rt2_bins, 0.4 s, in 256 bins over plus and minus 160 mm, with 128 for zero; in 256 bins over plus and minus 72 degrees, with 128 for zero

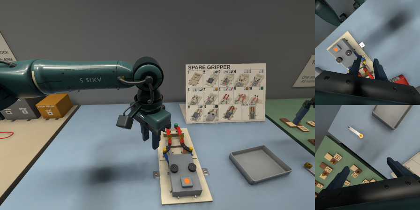R 425 -597 132, 0 0 -100, 57 82 0, 110. L 386 1 142, -1 0 -100, 75 66 -1, 34. Base. Camera 118 -5 444, 84 -5 -54, -6 -100 0

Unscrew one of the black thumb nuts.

0 128 128 128 128 128 128 0 103 82 96 128 128 100 175 128 128 128
